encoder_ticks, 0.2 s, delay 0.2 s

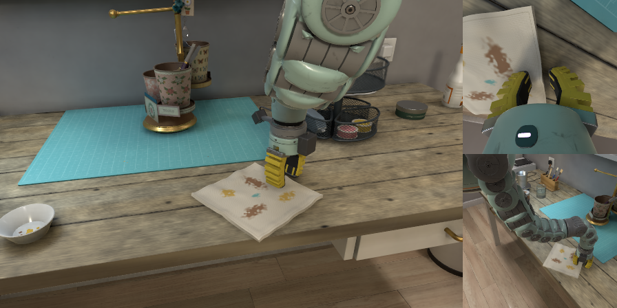R joints -65 7 -8 17 -14 -30 -53, 331 337 14, 0 1 -100, 84 55 0, 31. Torso joints 697. Camera 101 -239 385, 18 87 -46, 98 -21 -1
1309,2131,1962,2241,1891,1706,1450,31,697

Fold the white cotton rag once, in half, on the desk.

1310,2130,1963,2239,1891,1710,1450,0,697
